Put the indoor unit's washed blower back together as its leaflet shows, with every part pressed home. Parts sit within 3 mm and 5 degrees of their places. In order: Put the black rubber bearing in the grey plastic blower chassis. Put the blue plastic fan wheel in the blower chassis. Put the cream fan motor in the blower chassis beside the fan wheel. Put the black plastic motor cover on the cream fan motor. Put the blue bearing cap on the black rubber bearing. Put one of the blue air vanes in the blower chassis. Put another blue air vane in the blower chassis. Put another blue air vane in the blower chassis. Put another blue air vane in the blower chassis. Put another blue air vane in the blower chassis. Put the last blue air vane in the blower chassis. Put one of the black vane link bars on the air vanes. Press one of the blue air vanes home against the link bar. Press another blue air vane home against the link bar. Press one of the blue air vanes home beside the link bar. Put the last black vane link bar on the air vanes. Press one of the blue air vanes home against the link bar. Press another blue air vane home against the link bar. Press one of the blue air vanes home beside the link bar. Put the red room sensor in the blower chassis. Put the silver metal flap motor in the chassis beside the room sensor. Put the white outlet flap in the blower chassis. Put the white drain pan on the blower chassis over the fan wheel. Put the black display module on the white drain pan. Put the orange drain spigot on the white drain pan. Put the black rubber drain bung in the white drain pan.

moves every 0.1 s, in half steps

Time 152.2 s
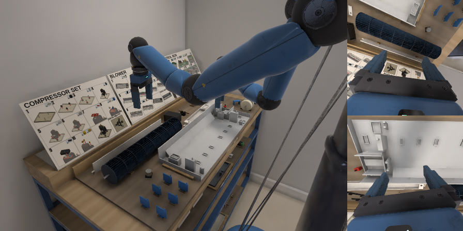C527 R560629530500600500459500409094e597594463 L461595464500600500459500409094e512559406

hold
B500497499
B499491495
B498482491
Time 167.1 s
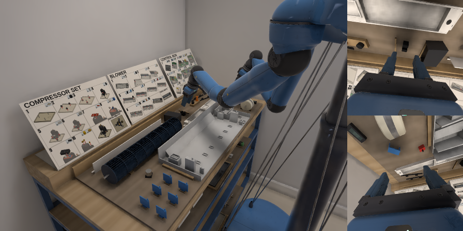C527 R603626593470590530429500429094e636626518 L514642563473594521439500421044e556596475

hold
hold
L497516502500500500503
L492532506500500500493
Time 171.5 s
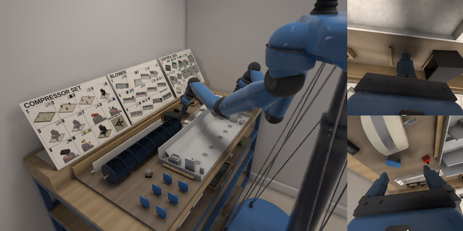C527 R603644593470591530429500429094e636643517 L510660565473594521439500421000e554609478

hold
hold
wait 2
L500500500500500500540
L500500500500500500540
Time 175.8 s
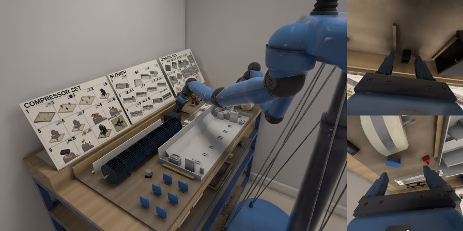C527 R603644593470591530429500429094e636643517 L500659575462588528440500420052e551599484

hold
L500500500500500500460
L500500500500500500470
hold
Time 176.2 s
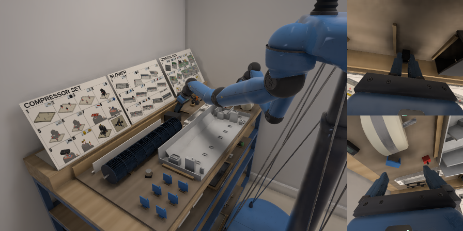C527 R603644593470590530429500429094e636643517 L500659575462588528440500420019e551599484

hold
L502500499
hold
hold
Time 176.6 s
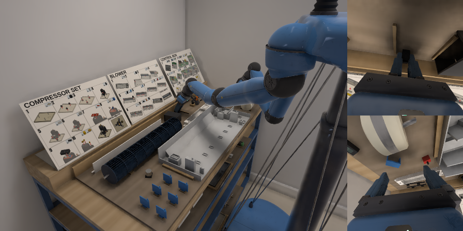C527 R602644593470591530429500429094e636643517 L500659575462588528440500420019e551599484

R500496500 L500498500
R500490500e500490500 L500490500e498488501
R500476500e502476499 L500476500e500476500
R502462499e500464500 L500462500e499464498
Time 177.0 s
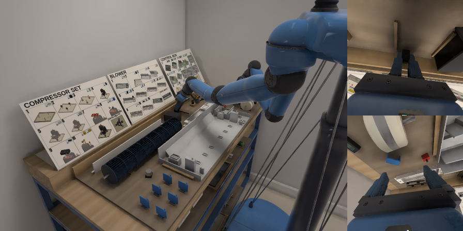C527 R602640593470591530429500429094e636641518 L500655575462588528440500420019e551597484

R502452499e499458506 L502452499e499462498
R502450499e499458506 L502448499e499462498
R500452500e500458503 L500452500e499462498
R500458500e500458500 L500460500e500458500
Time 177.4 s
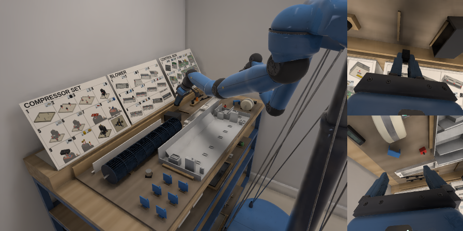C527 R603629593470590530429500429094e636631519 L501644575462588529440500420019e551588484

R500460500e500460500 L500460500e500458500
R500460500e500460500 L500458500e500460500
R500458500e500460500 L500458500e499460498
R502460499e502460499 L500460500e499460498
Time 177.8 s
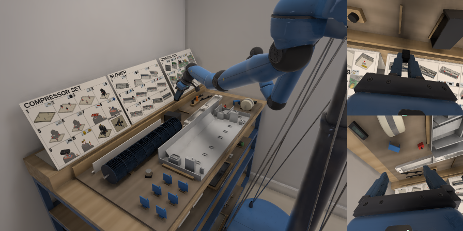C527 R603621593470590530429500429094e636622519 L500637575462588528440500420019e551579484

R502466499e501462494 L500466500e500460500
R499476498e503466490 L500476500e498462501
hold
R500498500
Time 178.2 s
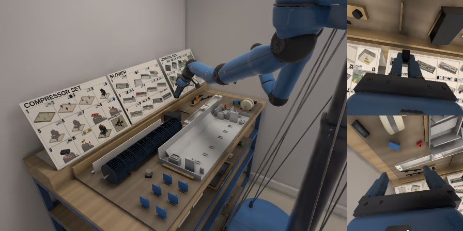C527 R603616593470591530429500429094e636615517 L501632575462588528440500420019e551571484

hold
hold
hold
L499498478
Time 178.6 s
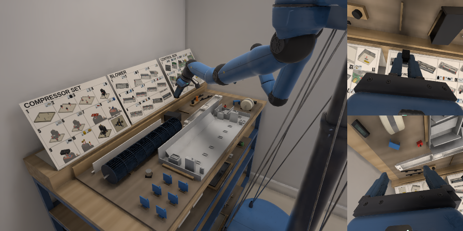C527 R603616593470591530429500429094e636616517 L500631575462588528440500420019e551572484

L496498453
L496502429
L494500411
L494500401500498500500
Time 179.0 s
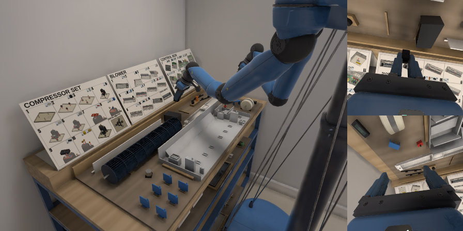C527 R603616593470591530429500429094e636616518 L500631559462588529440500420019e553589471

L494498401
L493502400
L493506400
L495506400
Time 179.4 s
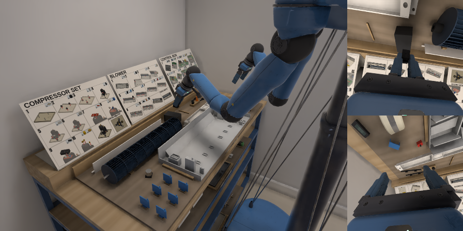C527 R603616593470591530429500429094e636616518 L498632537462588529440500420019e556603455

L495504400
L497502399
L497502399499498498500
L495502403
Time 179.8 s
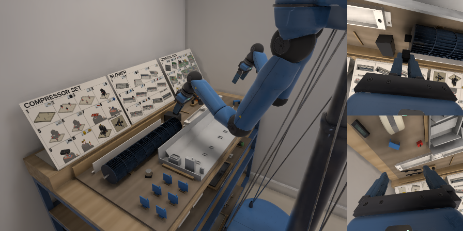C527 R603616593470590530429500429094e636616518 L498632515462588529441501419019e560611439

L493500404498498501500
L494498401
L494496399
L497496399
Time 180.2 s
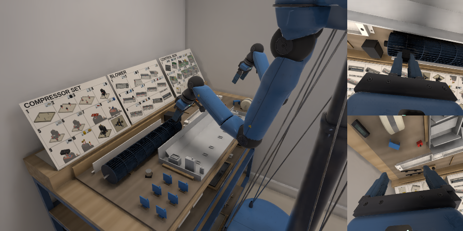C527 R603616593470591530429500429094e636616518 L497632493462588528441500419019e566616425

L498500404
L498500404500498500500
L498500401
L495502400
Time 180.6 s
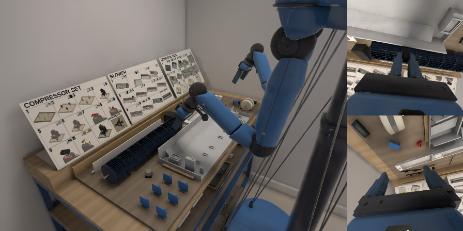C527 R603616593470590530429500429094e636616518 L496632472461588528441501419019e574618414

L492502403
L492502403
L493504407
L494502423
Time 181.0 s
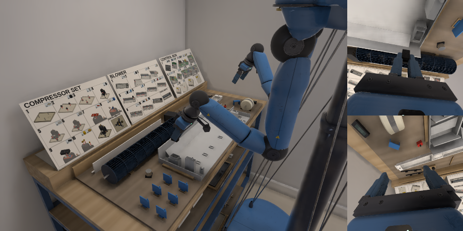C527 R603616593470590530429500429094e636616518 L495632451461588529442501419019e583618409

L496500442
L500500468
L500500490
hold
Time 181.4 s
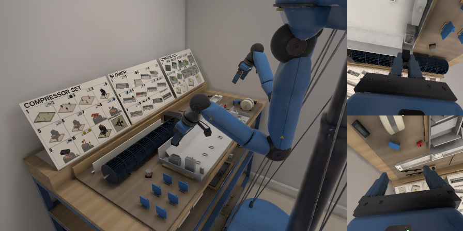C527 R603616593470590530429500429094e636616518 L495633445461588528442500419019e585618408

L498500501500498500500
hold
hold
hold
L500508500
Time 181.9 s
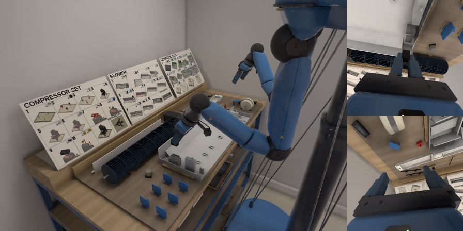C527 R603616593470590530429500429094e636616518 L494633445461588528442500418019e585618408

L502518499
L503528498
L503534498
L502536496498500501500
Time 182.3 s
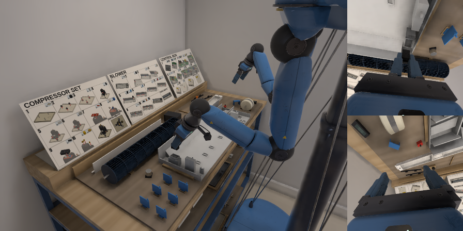C527 R603616593470591530429500429094e636616518 L495638445461588528442500418019e588617408

L500534493
L501528494
L501522494
L500512497
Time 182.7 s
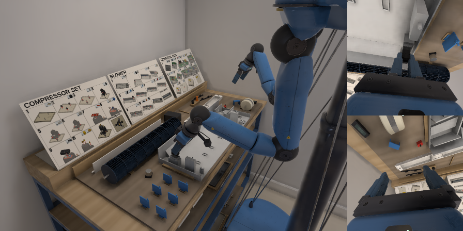C527 R603616593470590530429500429094e636616518 L495645444461588527442499418019e591617407

hold
L500500500
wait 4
L500500500
L501502502
L501504502
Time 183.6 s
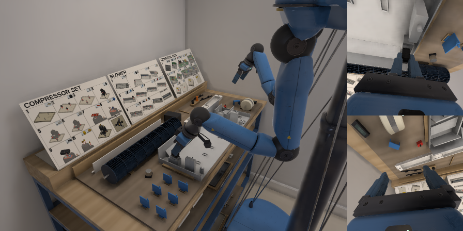C527 R603616593470590530429500429094e636616518 L495646444461588527442499418019e591617407

L502506499
hold
L502504499
L502506499
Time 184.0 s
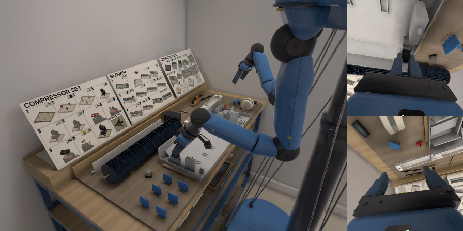C527 R603616593470590530429500429094e636616518 L495647443461588527442499418019e592617407

L502508499
L502510499
L500500500500500500500
hold
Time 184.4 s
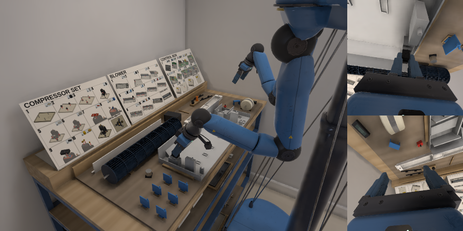C527 R603616593470590530429500429094e636616517 L495647443460587527442499418019e592617406

hold
hold
hold
hold
hold
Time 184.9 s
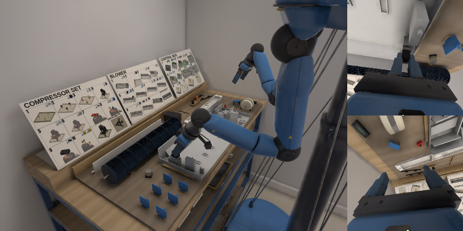C527 R603616593470590530429500429094e636616518 L495647443460588527442499418019e592617406

L498500501499500498500
hold
L497500502
hold
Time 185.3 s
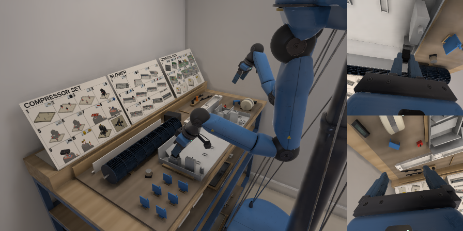C527 R603616593470590530429500429094e636616518 L495647444461588527442499418019e591617407

L498500501
hold
L498502501
L498504501
L498506501
L497510500
hold
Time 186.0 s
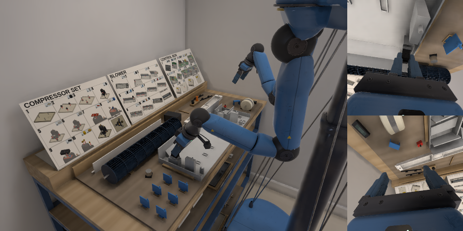C527 R603616593470590530429500429094e636616517 L495647444460588527442499418019e591617407

L498500501
hold
hold
hold
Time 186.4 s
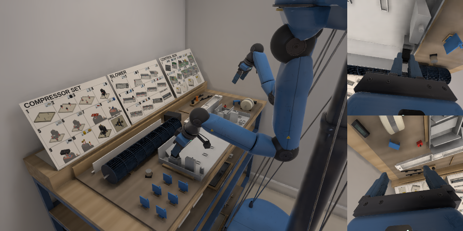C527 R602616593470591530429500429094e636616518 L494647444461588527442499418019e591617407

hold
hold
hold
L499504498
hold
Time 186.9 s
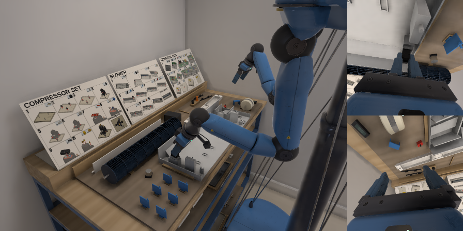C527 R603616593470590530429500429094e636616518 L494647444461588527442499418019e591617407

L500506500500500500500
hold
L499506498
hold
L500508500
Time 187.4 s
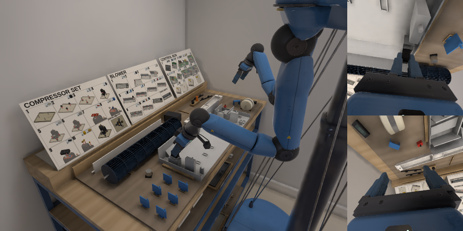C527 R603616593470590530429500429094e636616517 L494647444461588527442499418019e591617407

L501506502
L500506500
L500508497
hold
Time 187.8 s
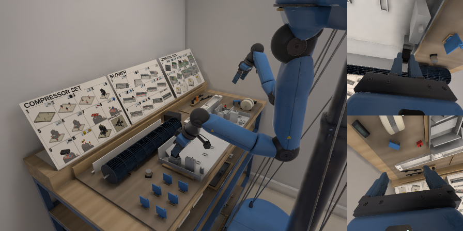C527 R603616593470590530429500429094e636616517 L494647444460588527442499418019e591617407

L500506497
L499506498
L498506497
L496508498
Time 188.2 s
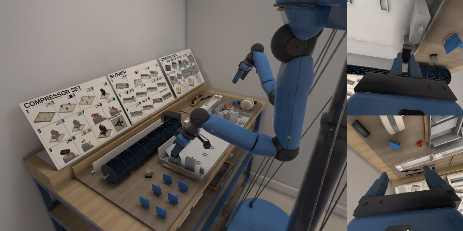C527 R603616593470590530429500429094e636616518 L494647444461588527442500418019e591617407

L496506501
hold
hold
L497508502
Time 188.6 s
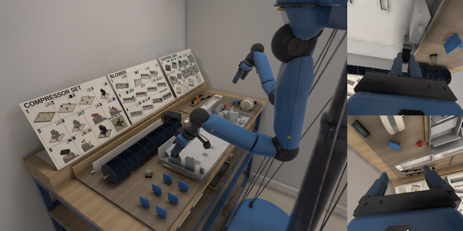C527 R603616593470590530429500429094e636616517 L494647444461588527442499418019e591617407

L498508504
L499506506
L501506504
hold
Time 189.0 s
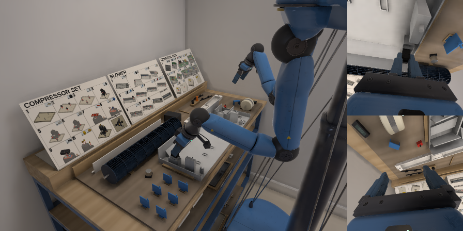C527 R603616593470590530429500429094e636616517 L494647444460588527442499418019e591617407

L502508503
L504506502
L506506501
hold
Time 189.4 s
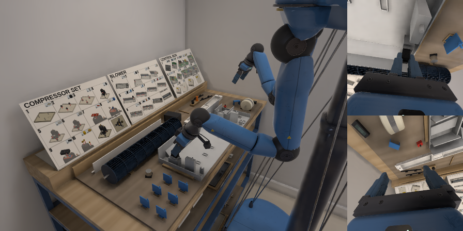C527 R603616593470590530429500429094e636616518 L494647444460588527442499418019e591617406

L504508499
L505508497
L504506495
L503508493
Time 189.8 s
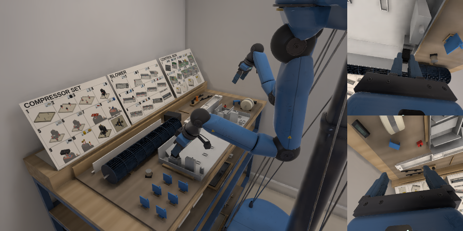C527 R603616593470590530429500429094e636616518 L495647444460587528442499418019e592617407

hold
L500508493
L497508492
L495506493
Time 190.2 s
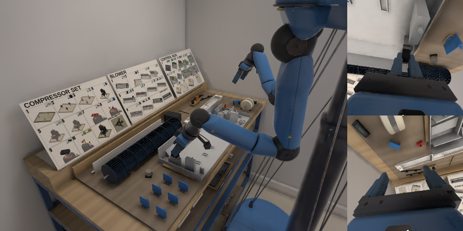C527 R603616593470590530429500429094e636616518 L494647444461588528442500418019e591617407

L494506495
L497504500
L500506500
hold
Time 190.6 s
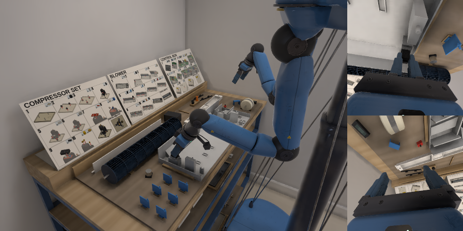C527 R603616593470590530429500429094e636616518 L494648443461588527442499418019e591617407

L499506498
L500504500
L500504500500500500500
L500506500500502500500
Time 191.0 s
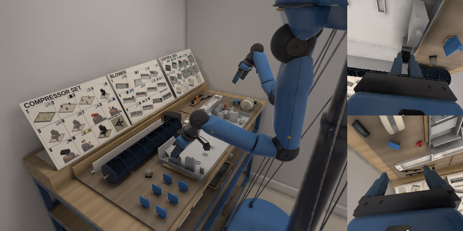C527 R603616593470590530429500429094e636616518 L494649443461588527442499418019e591617407

L500508500
L500512500
L500514500
hold
